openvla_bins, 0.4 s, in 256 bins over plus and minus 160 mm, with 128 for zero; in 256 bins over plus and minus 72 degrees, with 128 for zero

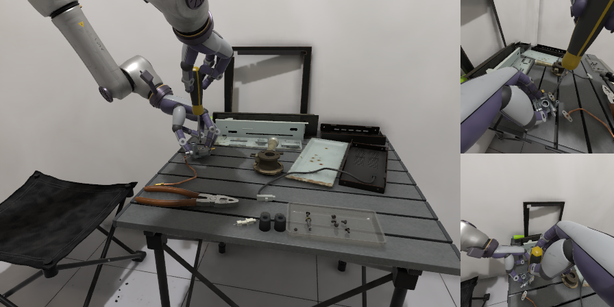R -71 -149 656, -30 63 72, 67 -40 63, 19, tips 13 32 137, 24 68 138, 6 67 137, -11 28 71. L -80 -15 769, 19 95 -23, -95 13 -28, 30, tips 17 -29 136, 24 -73 137, 6 -79 137, -11 -28 70. Camera 320, -1 -91 -40

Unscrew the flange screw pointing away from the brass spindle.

127 133 128 128 128 128 11 128 128 128 128 128 128 128 128 128 128 128 128 128 128 128 128 128 128 37 128 129 128 128 127 128 128 128 128 128 128 128
